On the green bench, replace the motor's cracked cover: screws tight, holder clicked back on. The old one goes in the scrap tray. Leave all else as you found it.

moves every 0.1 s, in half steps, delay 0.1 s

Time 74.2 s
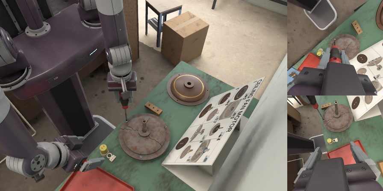C553 R457667321539582542573500432094e419558323 L481667371500600500600500496033e472545395

L503498501500570500500
L505498504498578501500
L505498504498578501500
L503498501500578500500
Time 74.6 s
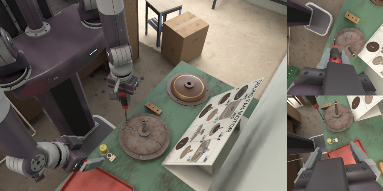C553 R457667321539582542573500432094e419558323 L482667371500600500585500448033e472545395

L503498498500580500500
L502498496500580500500
L499498498499578498500
L497498499499578498500
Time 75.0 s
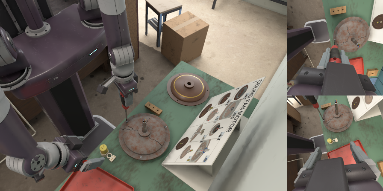C553 R457667321539582542573500432094e419558323 L482667370500600500542500409033e472545395

L499498498500578500500
L499498498500580500500
L499498496500580500500
L499498498500578500500
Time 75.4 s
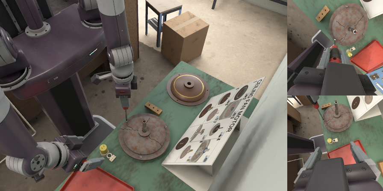C553 R457667321539582542573500432094e419558323 L482667369500600500484500401033e472545394

L497498499500578500500
L497498499500580500500
L496498498500580500500
L494498499500580500500
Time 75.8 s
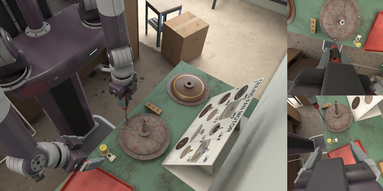C553 R457667321539582542573500432094e419558323 L482667368500600500432500426033e472545394

L496500501500580500500
L494500502500578500500
L494498502500578500500
L494498502500580500500
